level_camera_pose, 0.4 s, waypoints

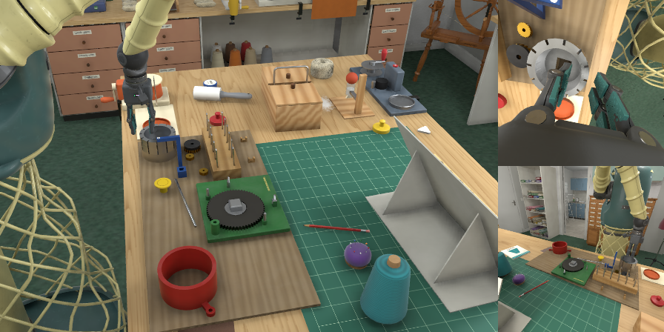R -324 804 1331, 0 100 0, -100 0 -10, 42. Base. Camera 919, 0 58 81, 100 0 0
R419701583500600500400500490042 B500500500

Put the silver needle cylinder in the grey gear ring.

R418711583
